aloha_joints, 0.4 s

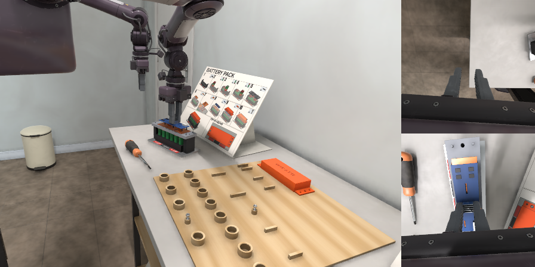R joints 91 0 -111 71 -70 7 69, 496 41 108, 0 0 -100, 100 5 0, 17. L joints 107 48 -124 83 -71 14 -78, 540 341 171, 0 0 -100, -37 -93 0, 23. Torso joints 838. Base. Camera -64 -695 389, 64 69 -34, 74 -67 5
[1.875, 0.840, -2.162, 1.442, -1.234, 0.245, -1.367, 0.21, 1.582, -0.005, -1.931, 1.237, -1.230, 0.124, 1.212, 0.15, 0.838, 0.000, 0.000, 0.000]

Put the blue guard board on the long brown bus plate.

[1.875, 0.841, -2.162, 1.443, -1.234, 0.245, -1.367, 0.21, 1.580, -0.009, -1.931, 1.233, -1.229, 0.123, 1.212, 0.00, 0.838, 0.000, 0.000, 0.000]
